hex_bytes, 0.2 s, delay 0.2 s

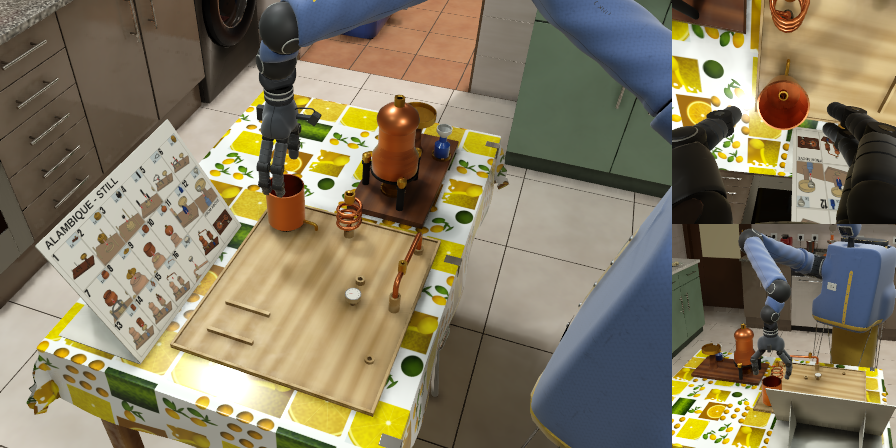R -112 878 1146, 0 100 -1, -27 0 -96, 112, tips 0 -68 176, 15 67 178, -15 66 178. Base. Camera 1046, 0 67 74, 100 0 0

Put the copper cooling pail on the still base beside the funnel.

7FE7FF81B80080080042A800800800800800800800800800800800800
